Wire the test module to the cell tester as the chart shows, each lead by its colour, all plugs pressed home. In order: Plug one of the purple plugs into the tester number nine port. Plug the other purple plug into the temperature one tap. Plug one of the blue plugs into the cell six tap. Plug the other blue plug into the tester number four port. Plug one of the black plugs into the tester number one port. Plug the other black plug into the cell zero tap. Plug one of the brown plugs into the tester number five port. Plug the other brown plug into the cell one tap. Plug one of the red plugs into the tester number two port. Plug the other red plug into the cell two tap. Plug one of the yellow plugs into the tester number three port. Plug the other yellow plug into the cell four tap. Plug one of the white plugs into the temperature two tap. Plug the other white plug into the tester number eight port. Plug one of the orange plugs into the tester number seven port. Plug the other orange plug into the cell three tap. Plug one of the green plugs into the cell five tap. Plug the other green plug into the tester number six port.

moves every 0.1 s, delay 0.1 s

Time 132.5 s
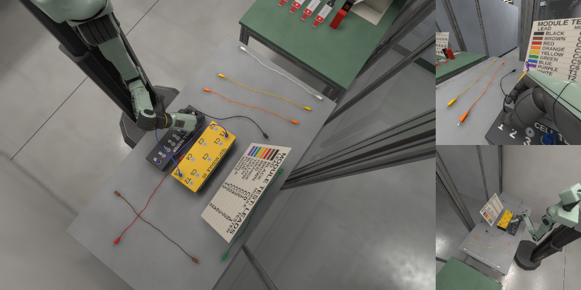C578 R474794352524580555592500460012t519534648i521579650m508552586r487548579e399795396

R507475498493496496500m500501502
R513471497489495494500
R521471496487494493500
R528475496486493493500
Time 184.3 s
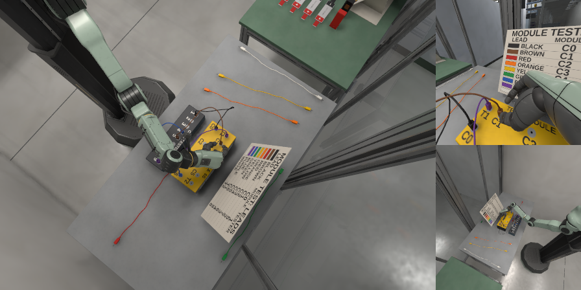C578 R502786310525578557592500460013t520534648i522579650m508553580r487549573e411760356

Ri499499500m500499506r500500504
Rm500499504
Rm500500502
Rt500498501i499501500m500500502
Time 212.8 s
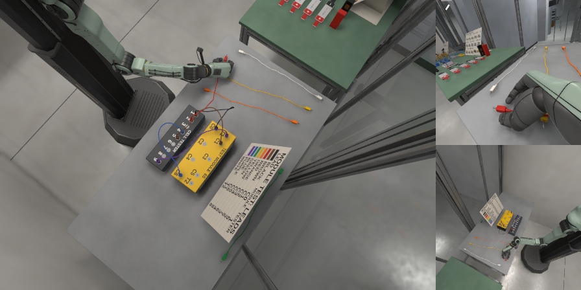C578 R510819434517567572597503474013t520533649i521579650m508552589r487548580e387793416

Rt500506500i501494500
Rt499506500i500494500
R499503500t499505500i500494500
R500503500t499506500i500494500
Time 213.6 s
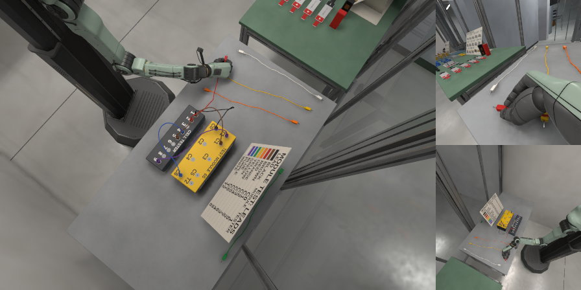C578 R510819434516567572597504475000t521542649i522570651m508553588r486549578e387793416

Rm500500496r500500497
Rm500500496r500500497
Rm500500496r500500497
Rt503538482i507463481m500500496r500501497
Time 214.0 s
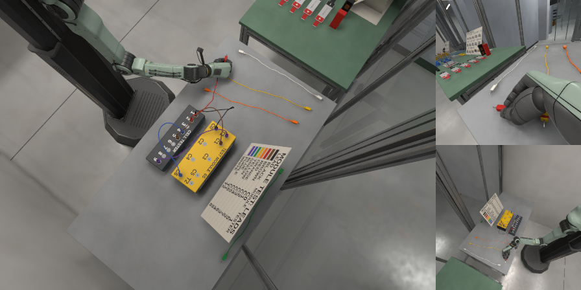C578 R510819434516567573597504475000t521543649i522569651m508553583r486548574e387793416

Rt506538482r500501497
Rt507537483
hold
hold
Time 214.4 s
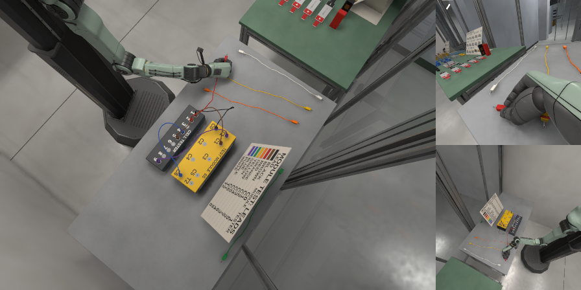C578 R510819435516567572597504475000t522543649i522569651m508553580r486549571e387793416

hold
hold
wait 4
R500493499
R499482497498499500500
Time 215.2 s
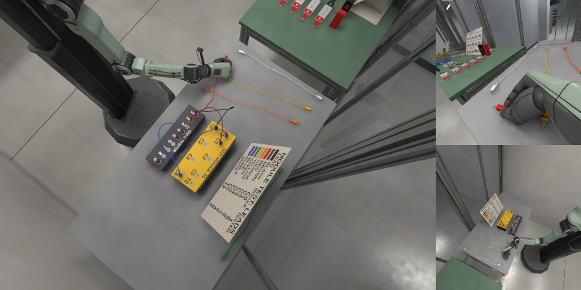C578 R510819434516567572597504475000t522543649i522569651m508553580r486549571e387793416

R499469493494497497500
R498460488490495494500
R496455482487493493500
R495455478486493493500
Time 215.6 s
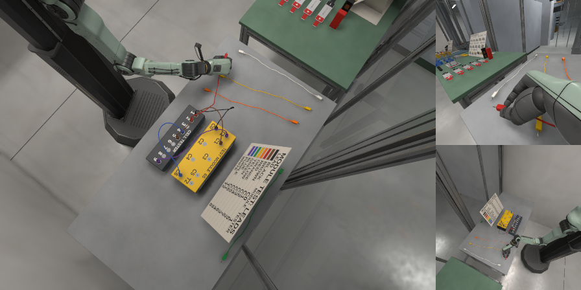C578 R509807431517572567598497479000t522543649i521569651m508553580r486549571e389793415

R495457473486492493500
R494459470485492493500
R492461467485492493500
R491463466485492494500
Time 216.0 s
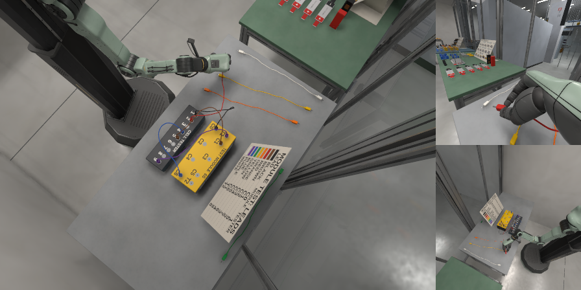C578 R507788419520583552598482492000t522543649i521569651m508553580r486549571e395791411

R491466464485492494500
R491468462485492494500
R490471460484492495500
R490473458484492495500
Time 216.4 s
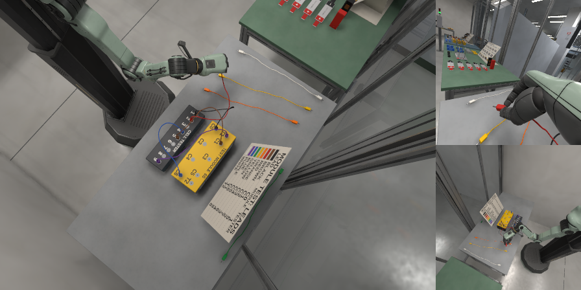C578 R503772400524592531595471510000t522543649i521569651m508553580r486549571e405786401

R489476457484492495500
R488479456484492495500
R488482455485493496500
R488485454485493497500
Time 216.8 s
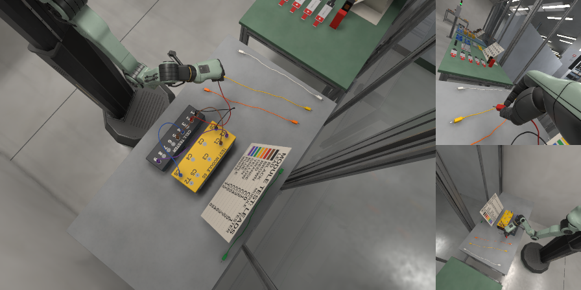C578 R499763383529595514591468527000t522543649i521569651m508553580r486549571e409783393

R488489454484492497500
R488492454484492496500
R488496453484493496500
R487500453484493497500
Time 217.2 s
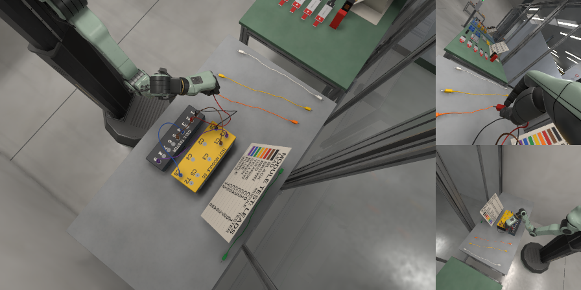C578 R493757358536593493584471547000t522543649i521569651m508553580r486549571e409777380

R487505453484493498500
R488511454484493498500
R489517456484493498500
R490523458484493498500
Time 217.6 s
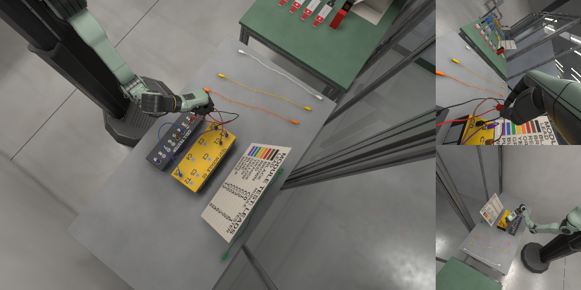C578 R488760337542588475576481562000t522543649i521569651m508553580r486549571e405776373

R491531463484493498500
R492536469484493499500
R494538478486494499500
R497536487489496499500
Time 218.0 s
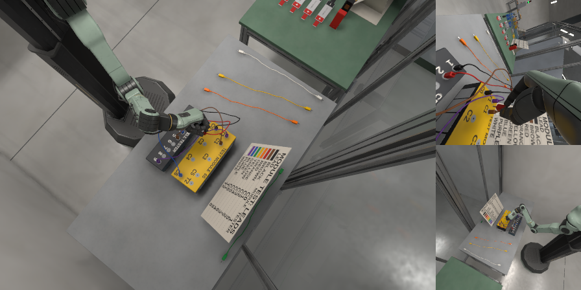C578 R485772322547580462569493572000t523543649i521569651m508553580r486549571e401778374

R498528494494498500500
R499518498
R500509500
hold
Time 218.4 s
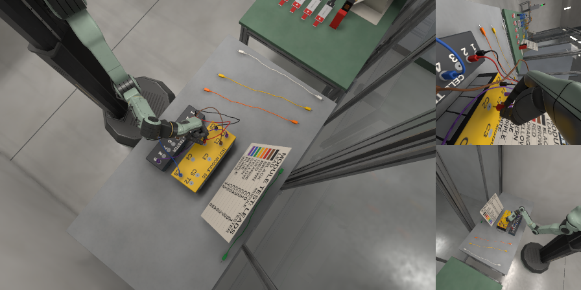C578 R484785317549575457566500575000t523543649i521569651m508553580r486549571e397782378

hold
hold
hold
R500501500498500500500
R500501501496500500500
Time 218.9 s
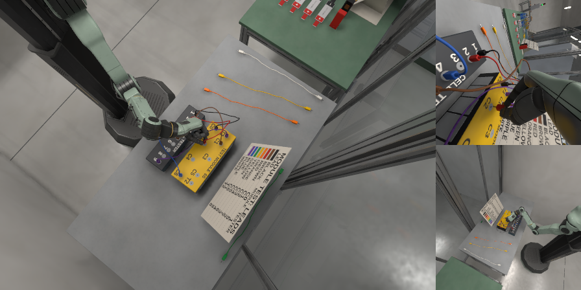C578 R484785317549575456566500575000t523543649i521569651m508553580r486549571e397782379

R500501502496500499500
R500502501497500499500
R499503500498500500500
R500503500
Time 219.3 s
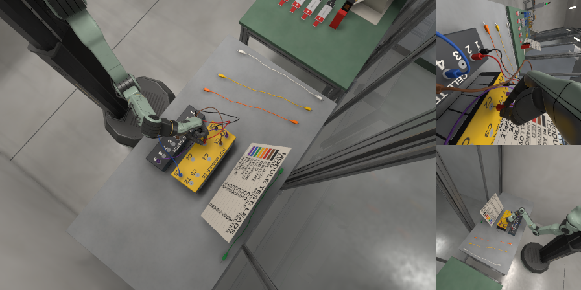C578 R484786318550572452566504575000t523543649i521569651m508553580r486549571e396783381

R500504500
R500505500
R500505500
R500505500
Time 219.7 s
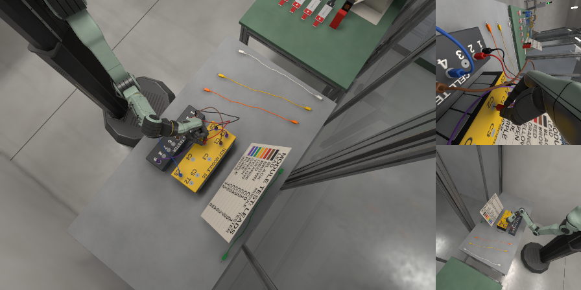C578 R484787318550572452566504575000t522543649i521569651m508553580r486549571e396783381

hold
hold
hold
R500508499
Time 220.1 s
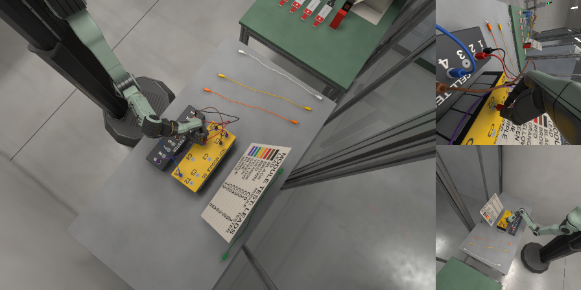C578 R484788318550572452566504575000t522543649i521569651m508553580r486549571e395784381

R499511498
R499509498
hold
hold
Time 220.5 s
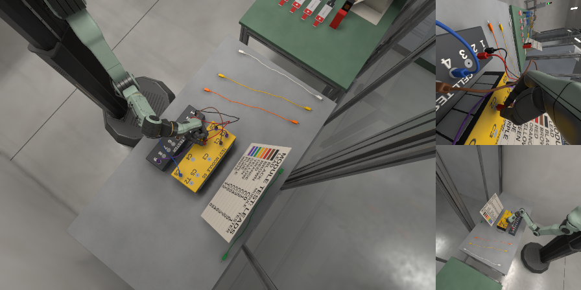C578 R484789318550572452566504575000t522543649i521569651m508553580r486549571e395784382

R500510497
R500513496
R499515496
R499514496
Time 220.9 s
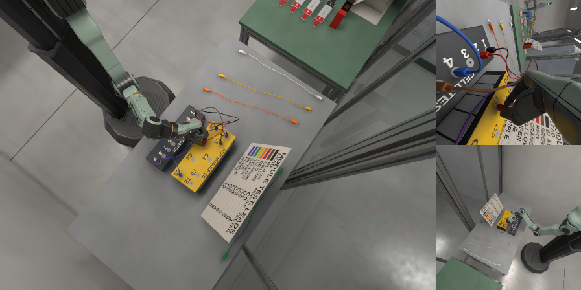C578 R484791317551571452566504575000t522544649i521570651m508553580r486549571e394784382

R499514495
hold
hold
R500509497
R500505499
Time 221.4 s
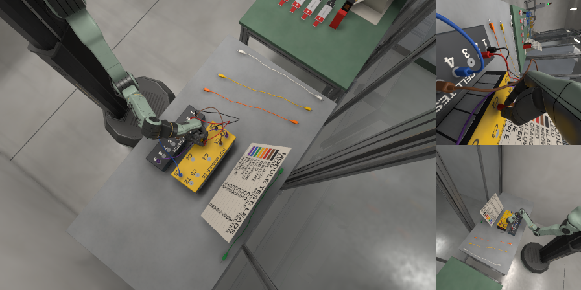C578 R484791317551571452566504575000t521545649i521570651m508553580r486549571e394784382

R500502500
R499498500
R499498500
hold
